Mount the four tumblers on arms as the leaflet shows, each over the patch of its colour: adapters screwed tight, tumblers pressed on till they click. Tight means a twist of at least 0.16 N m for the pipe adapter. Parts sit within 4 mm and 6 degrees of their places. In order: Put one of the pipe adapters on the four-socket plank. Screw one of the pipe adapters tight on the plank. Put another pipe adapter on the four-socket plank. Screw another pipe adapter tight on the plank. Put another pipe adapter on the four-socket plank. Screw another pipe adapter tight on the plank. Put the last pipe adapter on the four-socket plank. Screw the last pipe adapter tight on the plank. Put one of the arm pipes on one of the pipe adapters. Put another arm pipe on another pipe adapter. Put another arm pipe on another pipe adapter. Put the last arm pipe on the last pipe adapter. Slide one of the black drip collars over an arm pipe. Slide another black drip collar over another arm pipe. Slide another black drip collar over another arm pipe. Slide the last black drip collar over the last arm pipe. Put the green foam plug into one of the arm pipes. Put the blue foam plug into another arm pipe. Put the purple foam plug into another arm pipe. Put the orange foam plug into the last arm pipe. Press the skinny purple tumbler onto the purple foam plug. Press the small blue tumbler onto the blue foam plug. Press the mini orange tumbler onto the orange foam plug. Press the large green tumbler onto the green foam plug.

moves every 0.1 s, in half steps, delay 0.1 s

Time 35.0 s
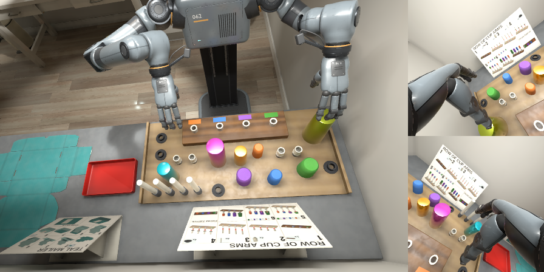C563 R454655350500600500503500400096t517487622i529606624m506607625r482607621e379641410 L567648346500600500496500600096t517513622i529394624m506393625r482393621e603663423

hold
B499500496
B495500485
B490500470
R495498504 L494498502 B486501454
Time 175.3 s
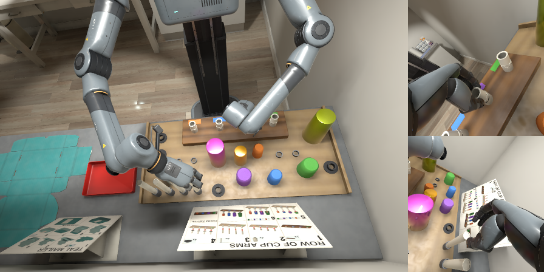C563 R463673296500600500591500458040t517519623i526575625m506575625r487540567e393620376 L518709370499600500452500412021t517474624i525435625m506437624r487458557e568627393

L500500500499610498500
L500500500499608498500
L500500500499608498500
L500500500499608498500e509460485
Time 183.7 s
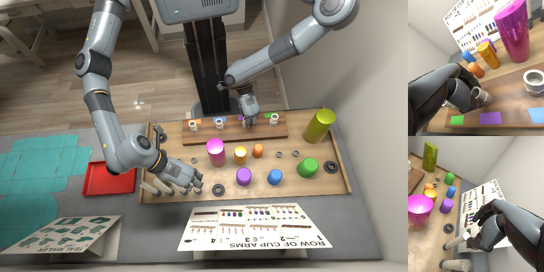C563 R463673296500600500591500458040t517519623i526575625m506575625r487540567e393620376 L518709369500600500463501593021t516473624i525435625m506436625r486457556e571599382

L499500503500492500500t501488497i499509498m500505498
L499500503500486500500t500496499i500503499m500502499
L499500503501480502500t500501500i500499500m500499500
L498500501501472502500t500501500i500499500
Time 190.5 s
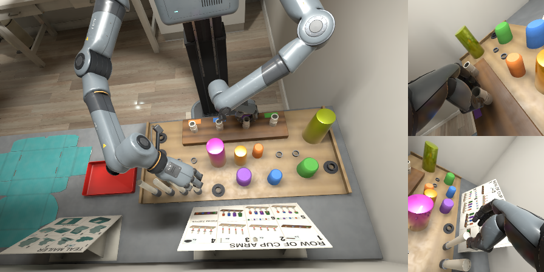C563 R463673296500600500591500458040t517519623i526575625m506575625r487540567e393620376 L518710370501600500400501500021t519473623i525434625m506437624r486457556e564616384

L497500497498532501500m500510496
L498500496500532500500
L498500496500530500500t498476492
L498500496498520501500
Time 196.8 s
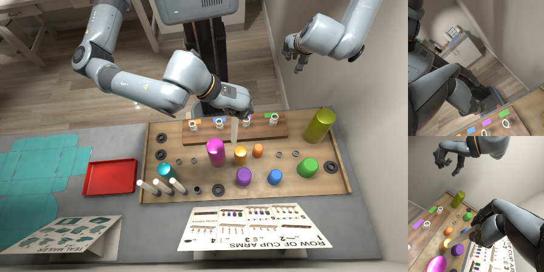C563 R506635334500600500600500495012t517531623i525560625m506559625r486543556e406607366 L557642383500600500514500401042t517483624i526424625m506424625r487459567e602573427

R592500576500482500500e571500489 L554424518501434502500
R590502576500482500500 L546434515500446500500
R593504577500482500500 L539444514502458499500
R591518574500484500500 L529458511502470499500
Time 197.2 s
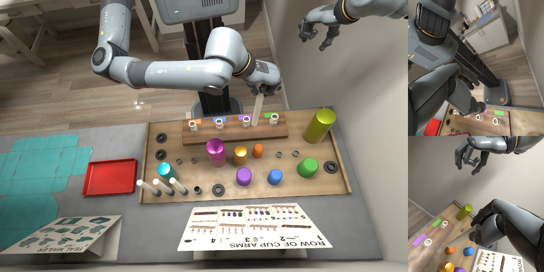C563 R527635351500600500600500509012t517531623i525560625m506559625r486543556e421607364 L568626387500600500559500419042t517483624i526424625m506424625r487459567e602565446

R585534570499486498500 L520470506500480500500
R569554557501488497500 L510484502
R548568540501490497500
R529572522499490498500
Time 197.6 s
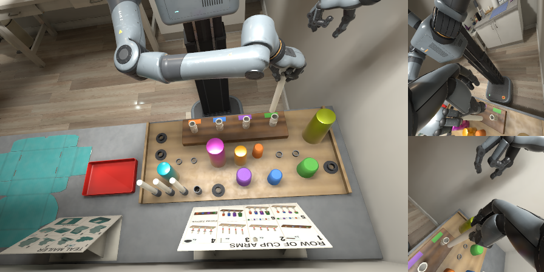C563 R545642366500600500598500520012t517531623i525560625m506560625r486543556e436609366 L573619389500600500571500429042t517483624i526424625m506424625r487459567e601563452

R513562510499494498500
R503550503
R500534500500498500500
R498516501
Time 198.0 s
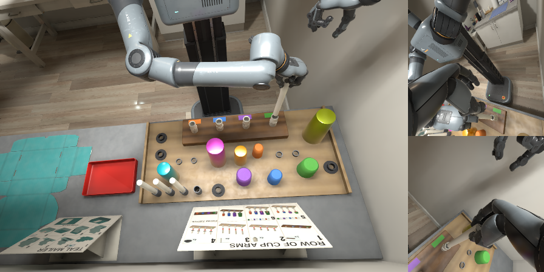C563 R549655369500600500597500524012t517531623i525560625m506560625r486543556e440615369 L573619388500600500571500429042t517483624i526424625m506424625r487459567e601563452

R500504500
hold
hold
hold
hold
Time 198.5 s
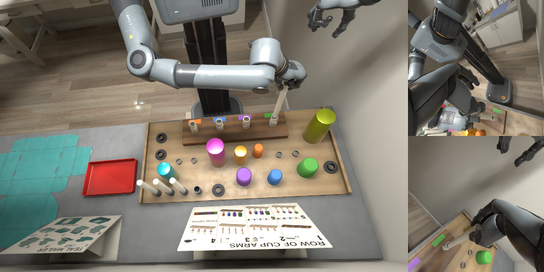C563 R549658369500600500597500525012t517531623i525560625m506560625r486543556e440616369 L573619389500600500571500429042t517483624i526424625m506424625r487459567e601563452

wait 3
R501502502
R502506504
R502508504
R501508502
R500506500
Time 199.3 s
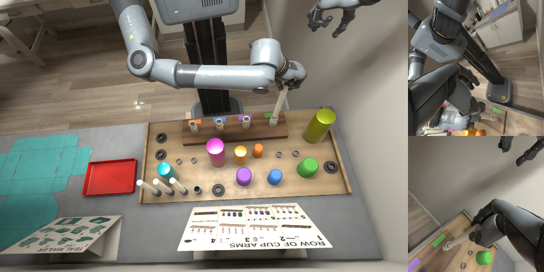C563 R549659369500600500597500525012t517531623i525560625m506560625r486543556e441616369 L573619389500600500571500429042t517483624i526424625m506424625r487459567e601563452

R500506500
R498506501
R498508501
R498508501 L498500501
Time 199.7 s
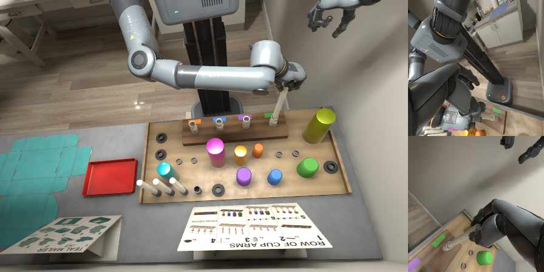C563 R549660369500600500597500525012t517531623i525560625m506560625r486543556e441617370 L573619389500600500571500429042t517483624i526424625m506424625r487459567e601563452

R497508499501500497500
R497508497
R494508496503500497500
R494510496
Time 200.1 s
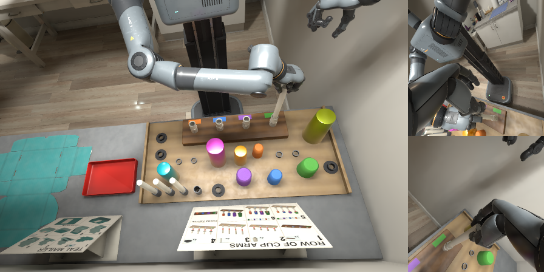C563 R549662369501600500597499525012t517531623i525560625m506560625r486543556e440618370 L573619389500600500571500429042t517483624i526424625m506424625r487459567e601563452

R497510497
R499510498
R500510500
R498510501501500497500
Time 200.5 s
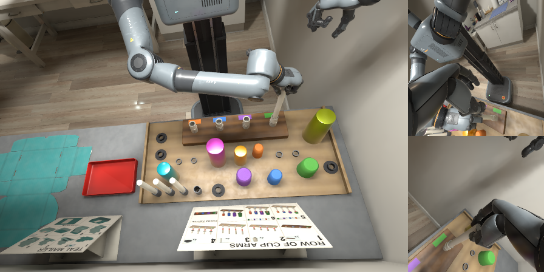C563 R548664369502600501597498526012t517531623i525560625m506560625r486543556e439620371 L573619389500600500571500429042t517483624i526424625m506424625r487459567e601563452

R498510501
R497512499
R499512498
R500510500
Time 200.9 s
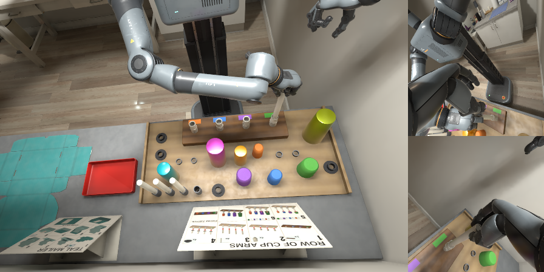C563 R548667369503600502597496526012t517531623i525560625m506560625r486543556e438621371 L573619389500600500571500429042t517483624i526424625m506424625r487459567e601563452

hold
R500500500t503523491i499487495
hold
hold
